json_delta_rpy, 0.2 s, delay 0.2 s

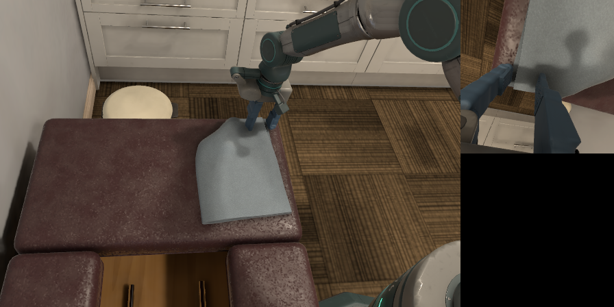R 661 -149 20, 8 8 -99, 62 77 12, 44. Camera 327 482 786, 32 -53 -79, -77 -63 11

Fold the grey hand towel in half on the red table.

{"arm": {"position": {"x": -0.7, "y": 0.2, "z": -0.1}, "rotation": {"roll": 0.5, "pitch": -0.2, "yaw": 0.0}, "grip": 0.36}}
